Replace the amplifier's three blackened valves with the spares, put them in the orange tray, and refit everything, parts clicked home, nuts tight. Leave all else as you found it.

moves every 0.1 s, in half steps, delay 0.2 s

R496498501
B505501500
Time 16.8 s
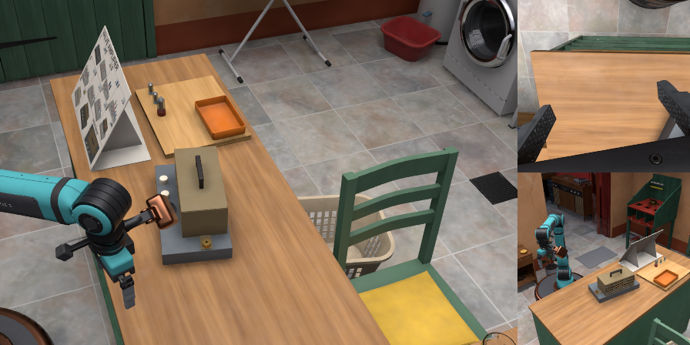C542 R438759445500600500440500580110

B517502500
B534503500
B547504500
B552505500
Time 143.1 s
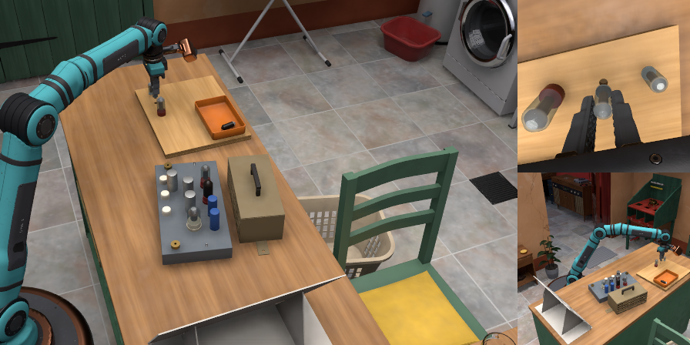C542 R424809691500600500460500592017

hold
R497470497
R499442490
R508418463
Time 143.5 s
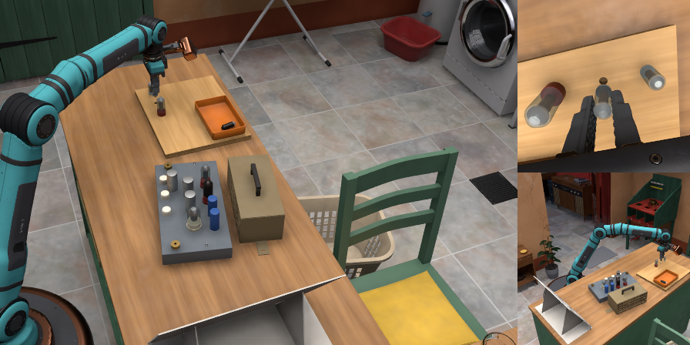C542 R424809692500600500460500592017

R524414428500504500500
R542438390501506502500
R554468363500508500500
R555490347500510500500
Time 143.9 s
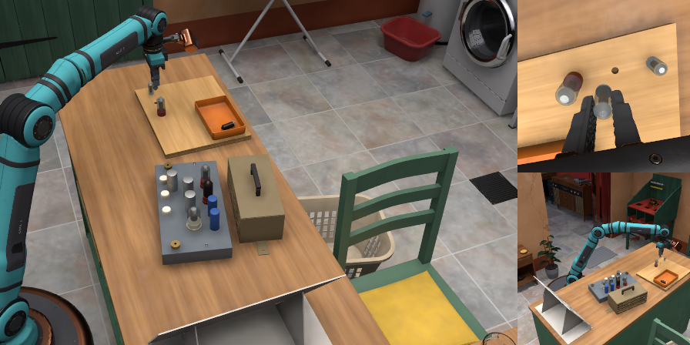C542 R429795679500600500462500593017

R551498342500510500500
R550500341500510500500
R552502338499510498500
R556504339499510498500
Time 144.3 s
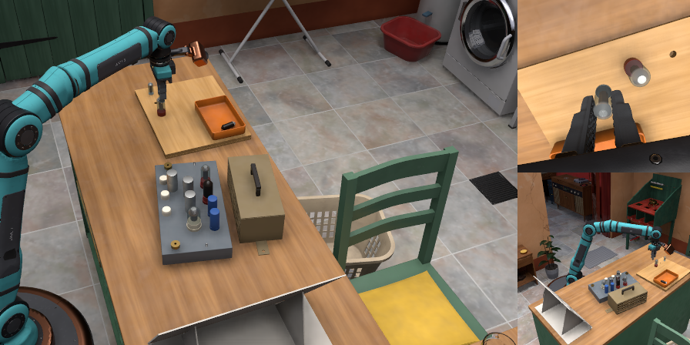C542 R436795657499600501467499594017

R557504340497510499500
R559508340497510499500
R559510342497510499500
R560508339499510498500
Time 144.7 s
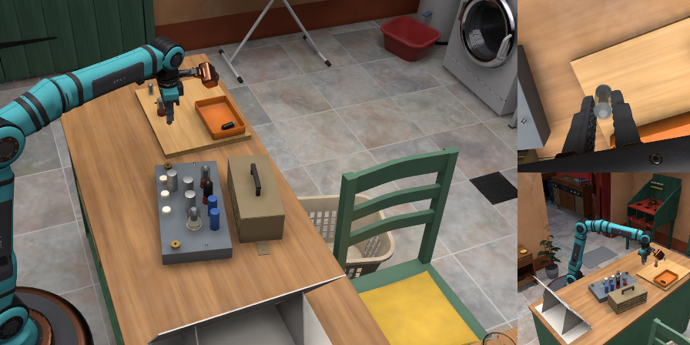C542 R446796630499600501473499596017

R560504339500508500500
R554506339500508500500
R549510348497508499500
R539510374497508499500
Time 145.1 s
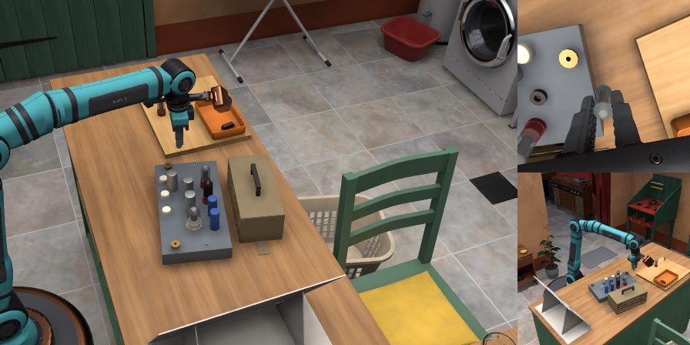C542 R456798603499600501478499598017

R529504407
R518500447
hold
R502498493
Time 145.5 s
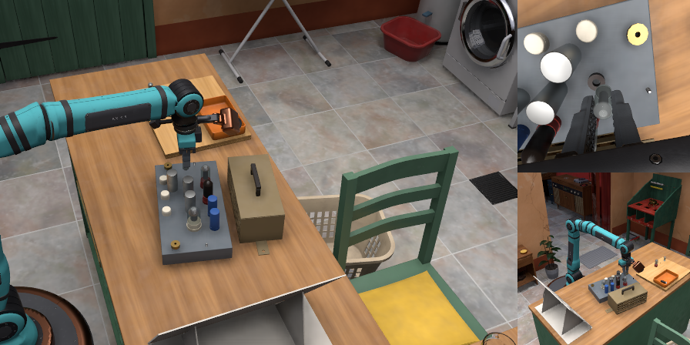C542 R462799584499600501482499598017

hold
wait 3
R496498501
hold
R496498501
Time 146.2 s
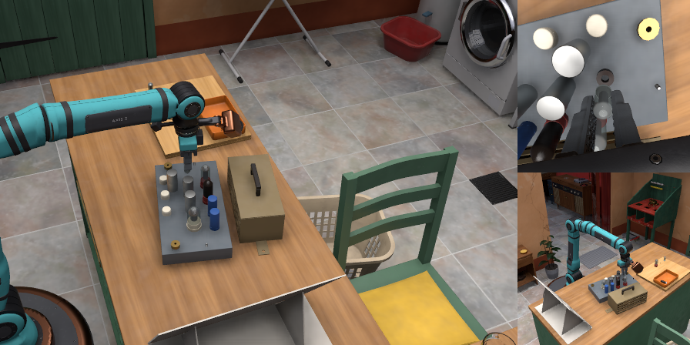C542 R462800584500600500482500598017

hold
hold
R496510501
R497522503
R495530504
